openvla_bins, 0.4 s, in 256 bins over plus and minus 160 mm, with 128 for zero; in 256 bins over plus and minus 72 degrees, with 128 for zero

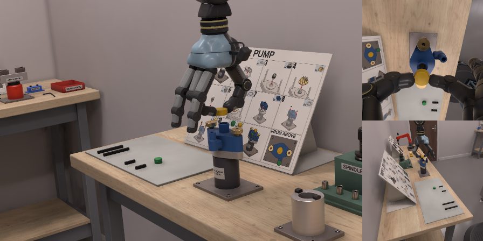R 85 -17 1324, 8 97 24, -83 20 -52, 22, tips 0 -26 157, 30 95 176, 0 20 159, -30 94 176. Base. Camera 1334, -8 -97 -24

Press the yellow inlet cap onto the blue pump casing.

130 135 127 128 128 128 13 128 128 128 128 128 128 128 128 128 128 128 128 128 128 128
